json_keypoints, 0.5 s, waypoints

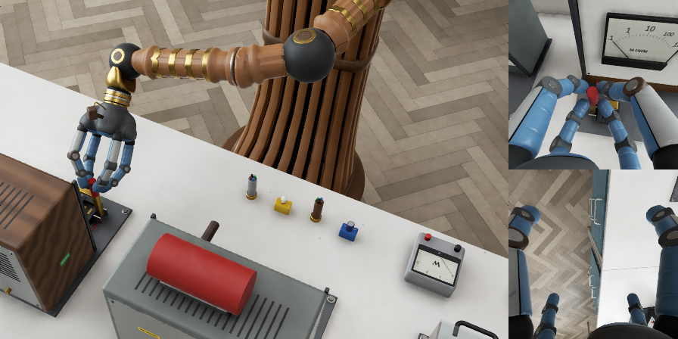R 387 -634 1232, 16 1 -99, 72 -69 11, 195, tips 0 -110 179, 109 0 179, 0 109 179, -109 0 179. L 829 -211 1039, 80 12 -59, 51 -64 57, 24, tips 0 21 179, 24 0 179, 0 -23 179, -23 0 179. Camera 1439 402 2119, -58 -22 -78, -42 91 5
{"right": {"points": [368.6, -635.2, 1350.7, 309.8, -560.5, 1220.5, 464.8, -708.1, 1243.9], "thumb": [0.0, -109.6, 178.9], "index": [109.4, -0.1, 179.0], "middle": [0.0, 109.4, 179.0], "ring": [-109.4, -0.1, 179.0]}, "left": {"points": [732.8, -225.3, 1109.6, 840.3, -225.5, 1051.8, 817.6, -197.0, 1026.5], "thumb": [0.0, 21.0, 179.2], "index": [23.6, 0.0, 178.8], "middle": [0.0, -23.0, 178.8], "ring": [-23.3, 0.0, 178.8]}}

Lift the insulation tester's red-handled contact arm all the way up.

{"right": {"points": [368.7, -635.2, 1350.5, 310.0, -560.6, 1220.2, 465.0, -708.3, 1243.9]}, "left": {"points": [735.3, -190.2, 1109.8, 837.0, -189.7, 1044.8, 821.8, -178.0, 1026.5], "thumb": [0.0, 15.1, 176.9], "index": [15.5, 0.0, 176.5], "middle": [0.0, -14.9, 176.4], "ring": [-14.6, 0.2, 176.4]}}
